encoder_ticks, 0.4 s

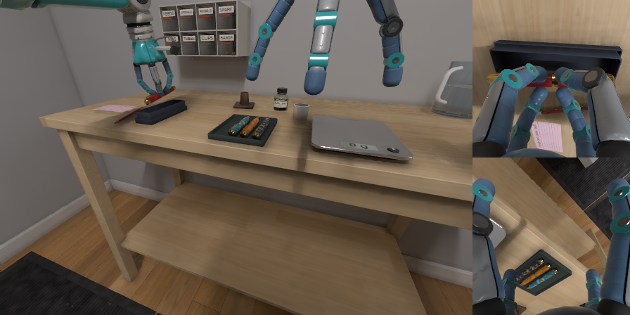R joints 87 14 -51 84 81 -111 -6, 418 30 154, 0 0 -100, 0 100 0, 126, tips 0 -73 123, 72 0 123, 0 72 123, -72 0 123. L joints 74 51 -53 44 -103 84 -129, 643 440 79, 19 -1 -98, -70 -70 -13, 17, tips 0 15 123, 15 0 124, 0 -15 124, -16 0 124. Torso joints 411. Head 20 28. Camera 163 31 175, 83 30 -47, 34 -94 0
3040,2204,1466,3002,2975,785,1976,126,0,-73,123,72,0,123,0,72,123,-72,0,123,2892,2632,1444,2552,879,3008,576,17,0,15,123,15,0,124,0,-15,124,-16,0,124,411,2275,2367

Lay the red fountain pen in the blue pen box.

3040,2204,1466,3001,2975,785,1976,126,0,-73,123,72,0,123,0,72,123,-72,0,123,2879,2636,1444,2546,878,2989,563,2,0,5,119,2,0,117,0,-2,117,-4,0,117,411,2274,2367
